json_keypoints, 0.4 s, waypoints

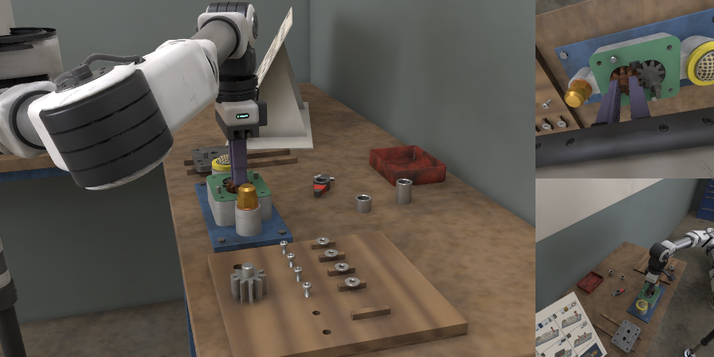R 541 -14 76, 0 0 -100, 0 100 0, 13. Base. Camera 400 -822 383, 21 91 -36, 97 -24 -3
{"arm": {"points": [541.2, -14.0, 196.0, 540.9, -30.6, 76.0, 541.0, 2.6, 76.0]}, "base": [0.0, 0.0, 0.000]}

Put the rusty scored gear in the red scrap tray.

{"arm": {"points": [542.1, -14.8, 237.5, 541.8, -24.8, 117.5, 541.9, -4.8, 117.5]}, "base": [0.1, 0.0, 0.000]}
